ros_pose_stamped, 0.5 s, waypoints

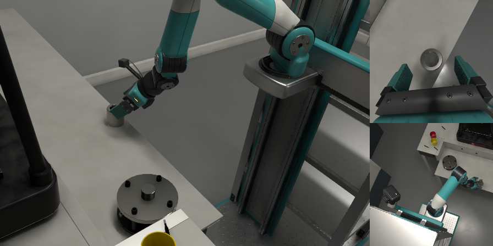R 617 -368 82, 40 -55 -73, -81 -59 0, 94. Camera 1125 462 767, -55 -58 -61, -78 62 11
pose: {position: {x: 0.6171, y: -0.3676, z: 0.0815}, orientation: {x: 0.830, y: -0.419, z: 0.328, w: 0.168}}
gripper: {position: 0.0940}

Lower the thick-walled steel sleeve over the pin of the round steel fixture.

pose: {position: {x: 0.6375, y: -0.3937, z: 0.0362}, orientation: {x: 0.830, y: -0.419, z: 0.328, w: 0.168}}
